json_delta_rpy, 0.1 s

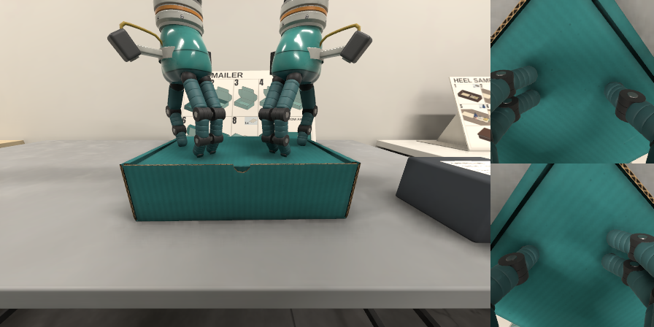R 457 -77 99, 1 -1 -100, -72 70 -1, 57, tips 0 -38 145, 12 37 146, -12 34 146. L 453 86 99, 0 1 -100, 70 71 0, 57, tips 0 37 145, 12 -38 146, -12 -36 146. Base. Head 0 19. Camera 188 0 152, 95 0 -32, 0 -100 0

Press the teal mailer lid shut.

{"right": {"grip": 0.51, "index": {"index_x": 0.0, "index_y": 1.1, "index_z": 0.1}, "middle": {"middle_x": 0.0, "middle_y": 1.0, "middle_z": -0.1}}, "left": {"grip": 0.50, "thumb": {"thumb_x": 0.0, "thumb_y": 1.1, "thumb_z": 0.7}, "middle": {"middle_x": 0.0, "middle_y": -0.8, "middle_z": 1.0}}}
